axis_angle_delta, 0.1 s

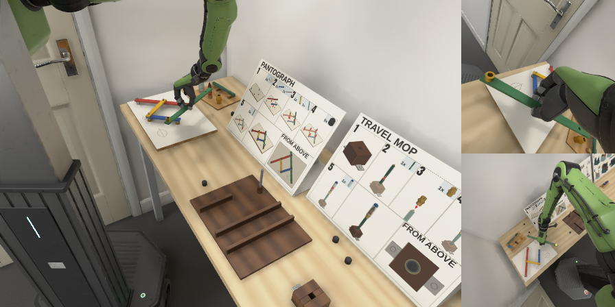R 292 -376 137, 0 0 -100, 53 85 0, 13, tips 14 32 124, 23 59 126, 7 60 125, -10 43 56. Base. Camera -726 -541 755, 77 0 -64, 0 -100 0

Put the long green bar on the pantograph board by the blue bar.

position: 0.0 0.0 0.0; rotation: -0.03 -0.95 -0.31 0.1; gripper: 0.0; thumb: 0.3 2.0 -0.7; index: -0.2 -1.1 -0.4; middle: -0.2 -1.0 -0.5; ring: 0.0 0.0 0.0
base: 0.0 0.0 5.3
